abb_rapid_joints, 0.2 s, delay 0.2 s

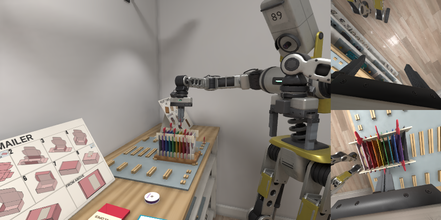R joints 77 66 -73 101 -92 88 -19, 451 -315 198, 8 12 -99, 81 -59 0, 1. L joints 80 66 -65 132 -83 104 -114, 320 240 252, 0 0 -100, 0 100 0, 110. Torso joints 470. Base. Camera 807 680 441, -26 -95 -17, -96 27 -2
T_ROB_R: MoveAbsJ [76.6,65.7,-72.8,101.2,-91.5,88.4,-19.4], vmax, fine, tool0;
T_ROB_R: g_MoveTo 0.8;
T_ROB_L: MoveAbsJ [80.0,65.9,-65.5,131.8,-82.8,104.1,-114.1], vmax, fine, tool0;
T_ROB_L: g_MoveTo 110.0;
Set_torso [470.2];
Set_base [0.0,0.0,0.0];

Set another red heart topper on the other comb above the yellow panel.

T_ROB_R: MoveAbsJ [75.6,64.7,-73.4,100.5,-92.6,86.9,-19.3], vmax, fine, tool0;
T_ROB_R: g_MoveTo 0.0;
Set_base [0.1,0.0,0.0];
